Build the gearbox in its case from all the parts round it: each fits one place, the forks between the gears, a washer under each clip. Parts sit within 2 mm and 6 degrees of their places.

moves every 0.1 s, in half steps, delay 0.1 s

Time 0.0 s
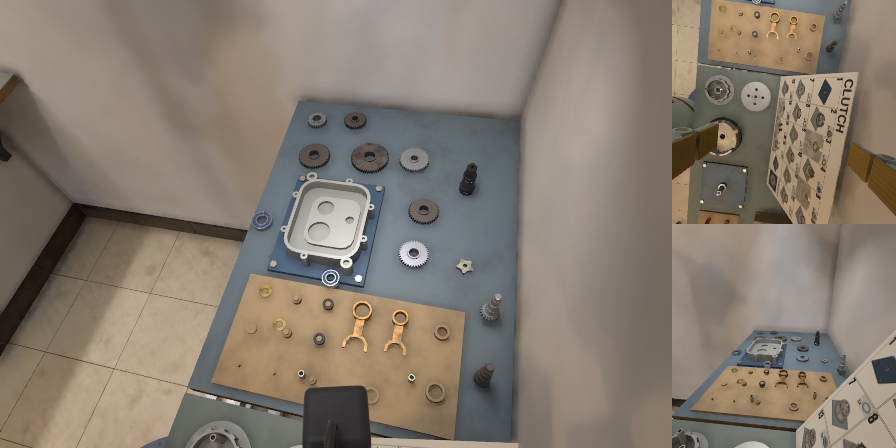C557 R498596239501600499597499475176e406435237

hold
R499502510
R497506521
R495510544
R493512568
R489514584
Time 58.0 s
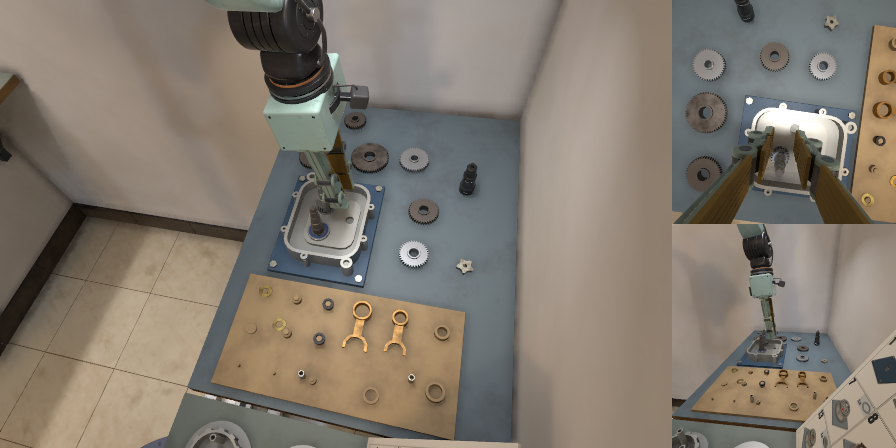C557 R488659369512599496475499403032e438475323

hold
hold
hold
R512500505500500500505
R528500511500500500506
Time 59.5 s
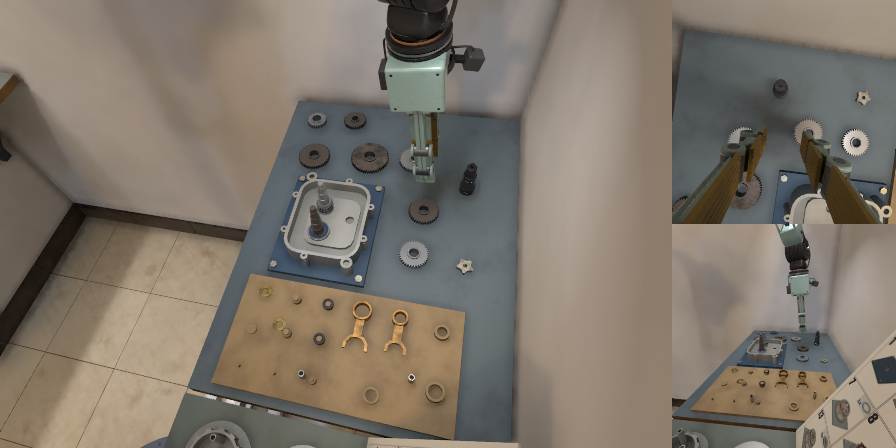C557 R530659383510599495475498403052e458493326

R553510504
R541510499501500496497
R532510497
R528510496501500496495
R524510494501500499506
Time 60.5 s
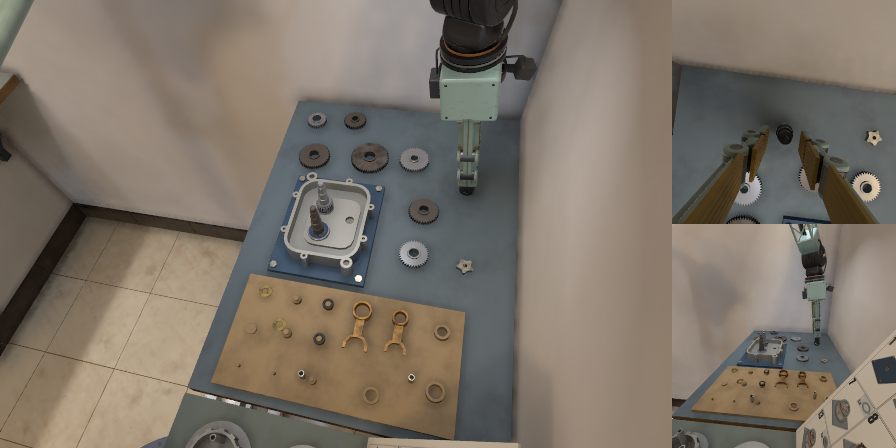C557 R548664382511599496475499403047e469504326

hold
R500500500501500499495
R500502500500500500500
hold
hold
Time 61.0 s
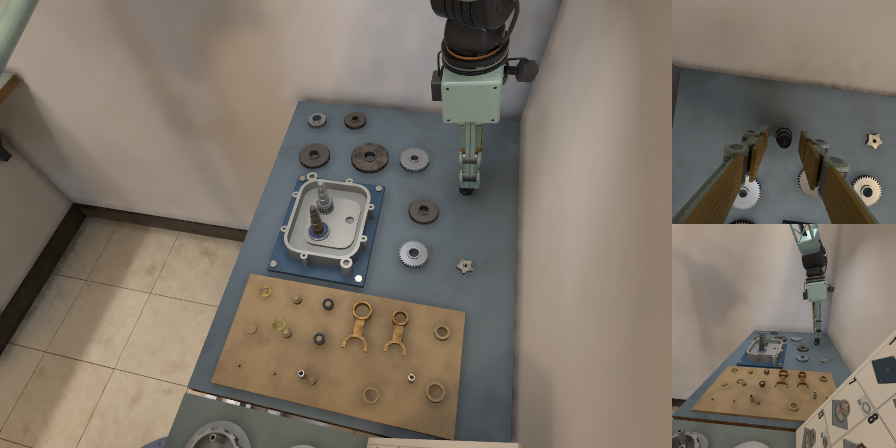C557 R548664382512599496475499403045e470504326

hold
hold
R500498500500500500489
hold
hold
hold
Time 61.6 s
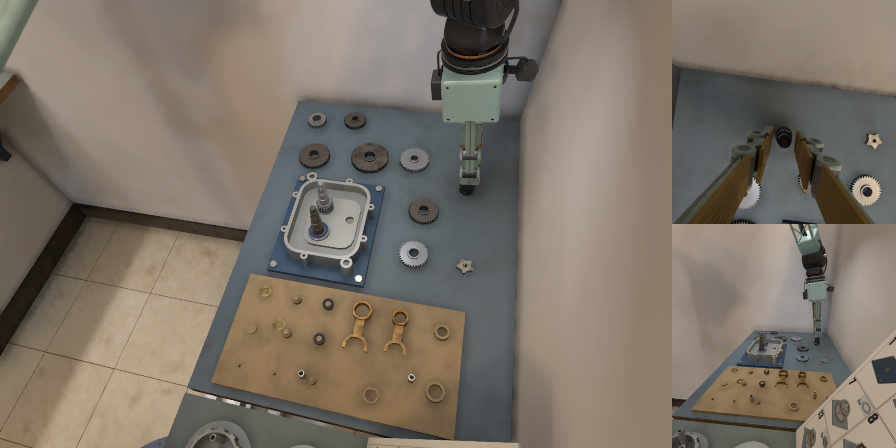C557 R548664382512599496475499403034e470504326

R500500500500500500492
hold
hold
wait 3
R499498499500500500483
hold
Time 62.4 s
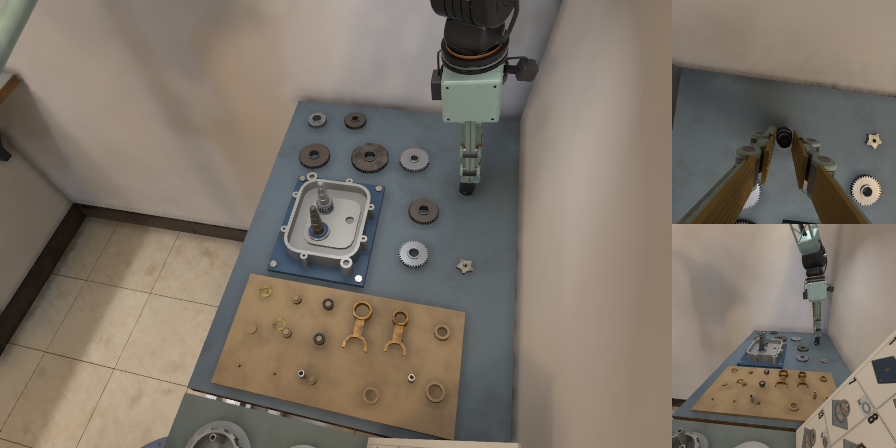C557 R548664382512599496475499403026e470504326

R500500500
hold
hold
hold
hold
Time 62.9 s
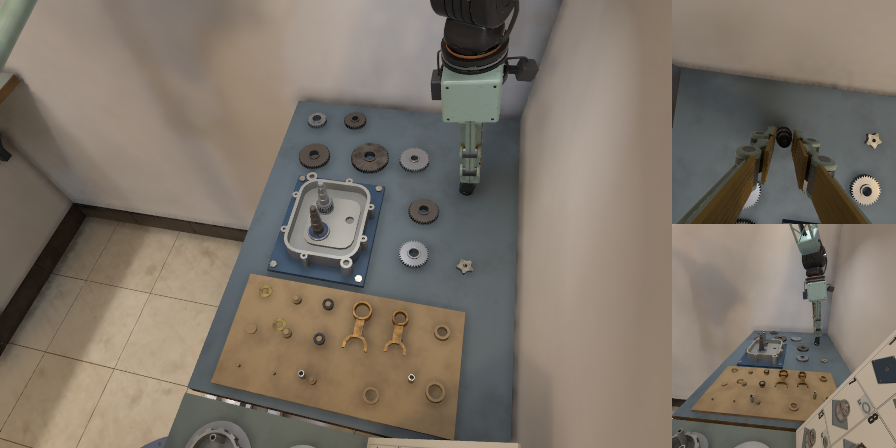C557 R548664382512599496475499403025e470504326

hold
hold
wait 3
R500494500
R499486499
R493472499
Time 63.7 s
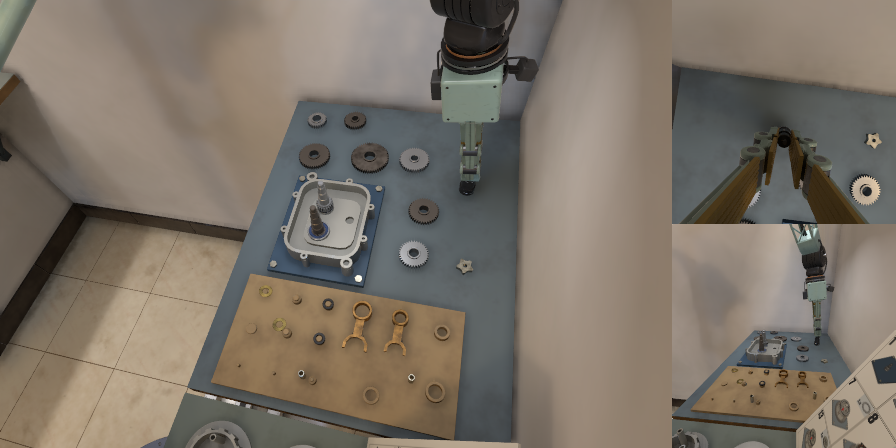C557 R548664382512599496475499403017e470504326

R487462499
R473452495
R457450488
R442452481
R432462477
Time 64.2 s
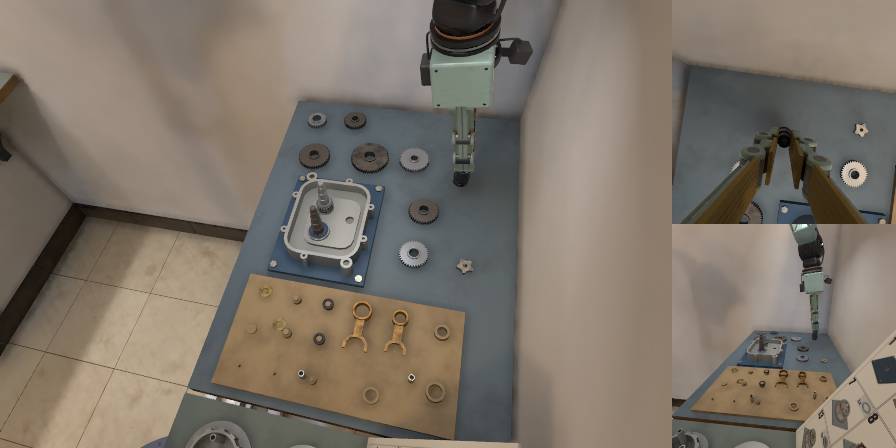C557 R542654380513599497475500403017e464494323

R421476475
R412488473
R406496470
R403498467
R402498466
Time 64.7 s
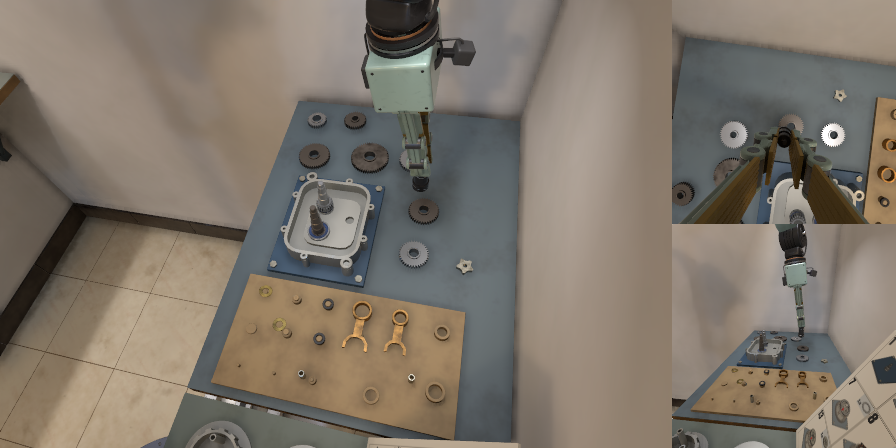C557 R521649373514599497475501403017e450480318

R407500466
R415502470
R426504475
R442506481
R458508487
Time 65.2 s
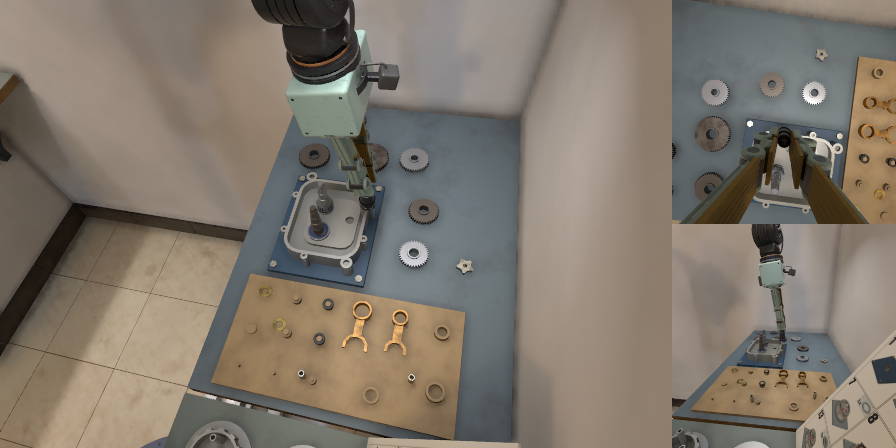C557 R497649365514599497475501403017e438470316

R474512493
R483514498
R492516500
R499516501
R501516501
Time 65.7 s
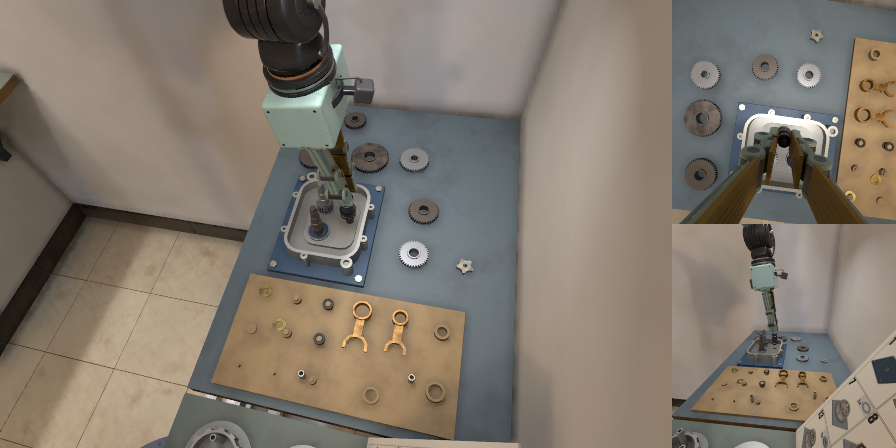C557 R490652363512599496475499403017e437470317

R500514500
R500508500
R500504500
hold
hold
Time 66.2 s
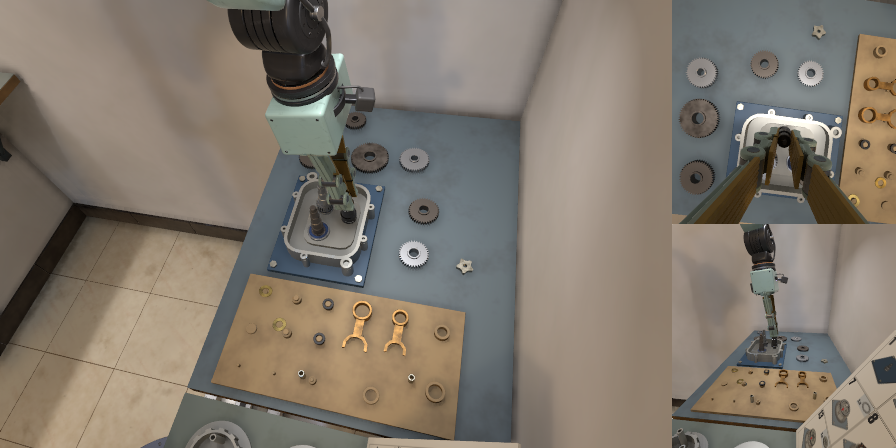C557 R490656363512599496475499403017e438472319

hold
hold
R501500499
R501502499
R501506499
R500506500
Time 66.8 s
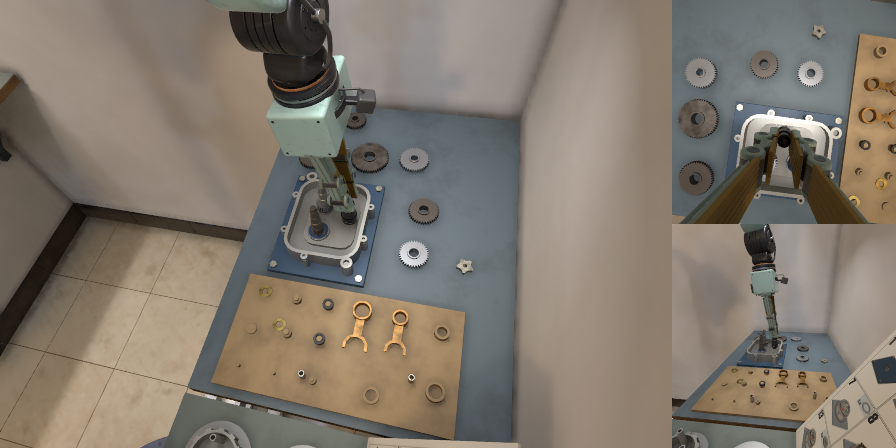C557 R490657363512599496475499403017e439473319

R500506500
hold
R500504500
hold
hold
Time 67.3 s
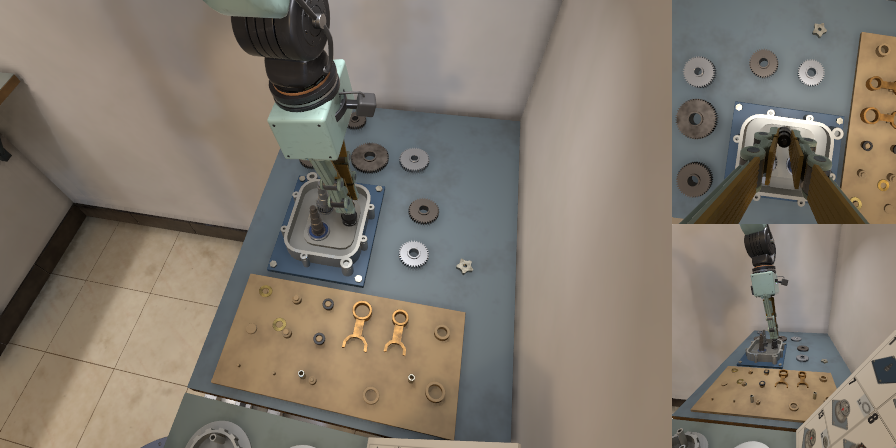C557 R490658363512599496475499403017e439473320

hold
hold
R500502500
R500504500
R500504500
R500506500
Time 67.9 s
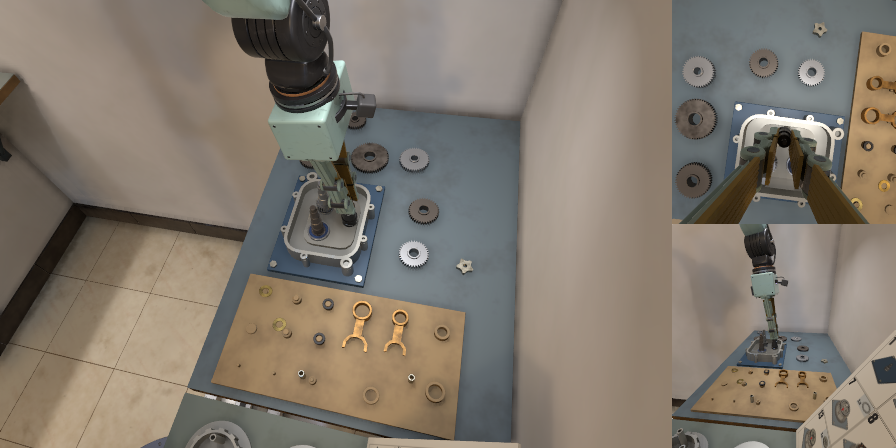C557 R490658363512599496475499403017e439474320

R500510500
hold
R501512499
hold
hold
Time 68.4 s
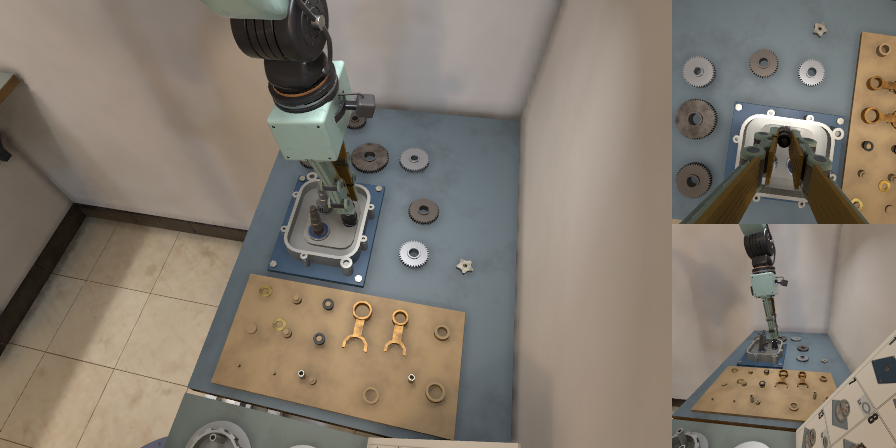C557 R490658363512599496475499403017e439474320

hold
R500510500
R499506499
R499504499
R500502497
R501500499
R500502500500500500516
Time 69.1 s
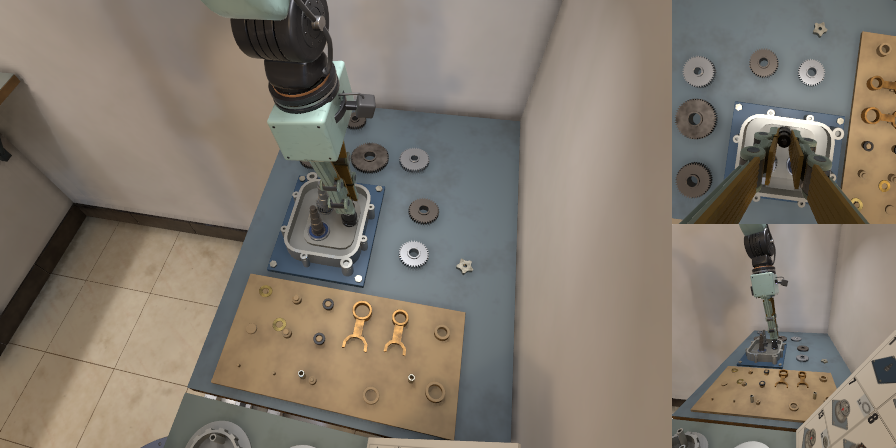C557 R490658363512599496475499403017e439474320

hold
hold
hold
R499498499
R500490500
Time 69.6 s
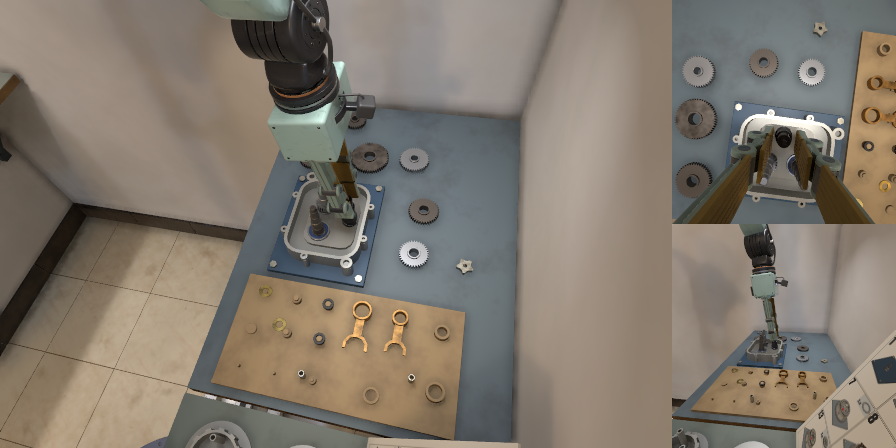C557 R490659363512599496475499403034e440474320

R500482500500500500505
R500472500
R499466501
R497466500
R497476500
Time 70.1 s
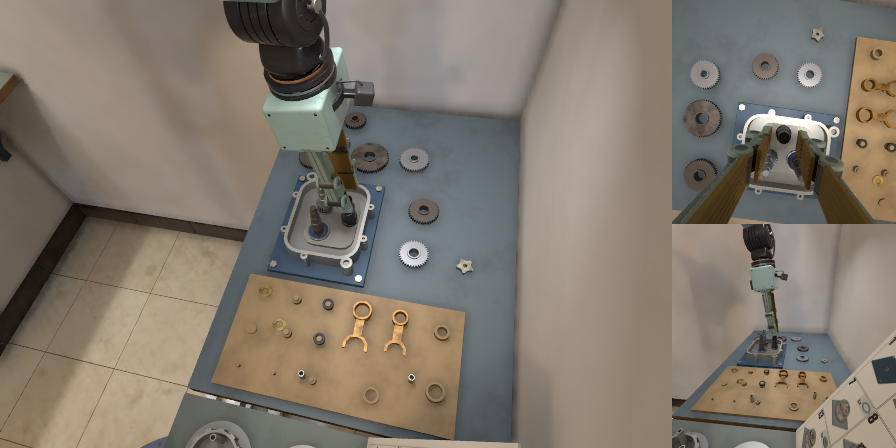C557 R490652363513599496475500403039e437470317

R499490501
hold
R501500501500500500504
hold
hold
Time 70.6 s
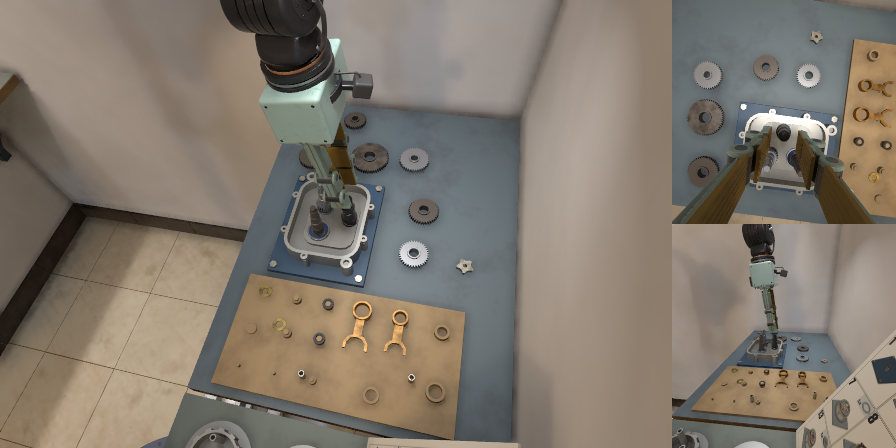C557 R490650363512599496475500403043e435469316

R500500500500500500497
hold
hold
R500498506499496501500
R504498514500490503510
R509500526500482503500
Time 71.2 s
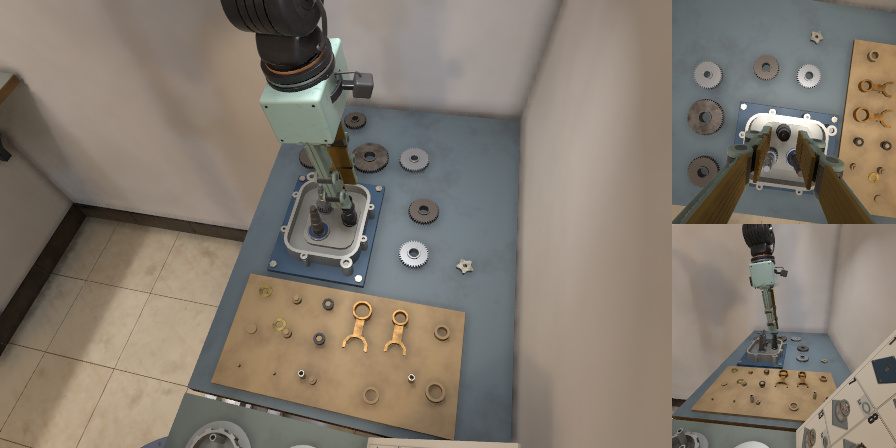C557 R490650364512599496476499403040e435469316

R513500533502476504518
R514500542500472506500
R514498545500470506509
R513500546500470506500
R512500543503470505506
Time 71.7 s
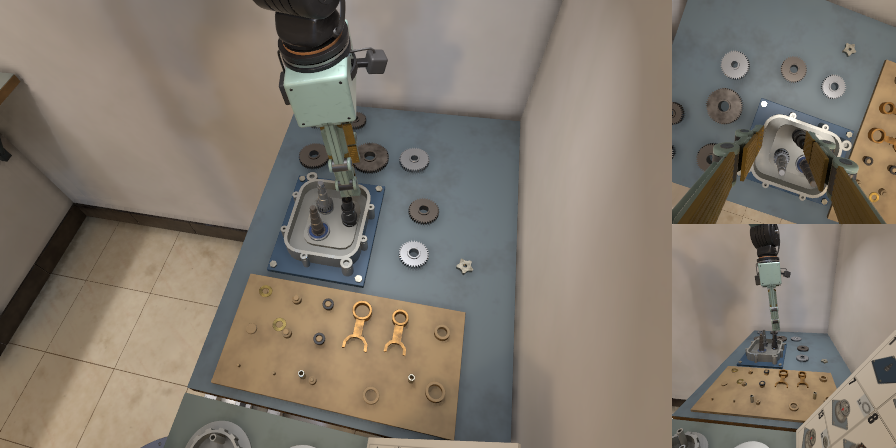C557 R493649373508600498498498400067e438472319

R512506543503470505500
R511512542502468504507
R511518542500468503500
R511522539500470503506
R511526539501470501500
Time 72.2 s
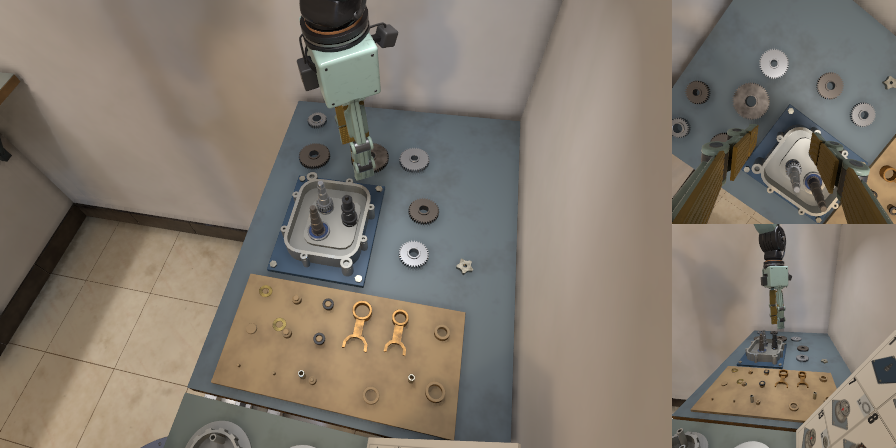C557 R497651385504600499528498404080e442479325

R511526536501470501507
R512526538501470501500
R512526540501470501507
R509526541500468503500
R509524538500468503505
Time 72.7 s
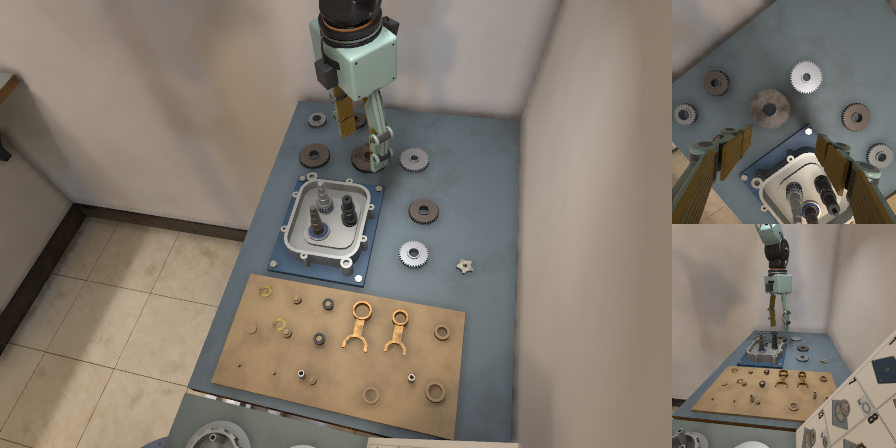C557 R500658395502600499554498416097e446488333

R512524538501472501500
R509522535501474501503
R506516527501480499500
R504510514501488499500
hold
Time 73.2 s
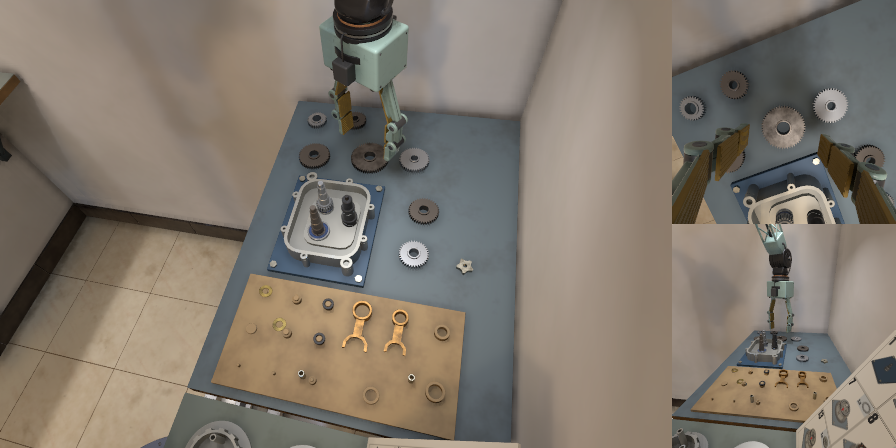C557 R503664404499600498573499431104e449498339

R501500501
hold
hold
R500506500500500500503
R500514500500500500493
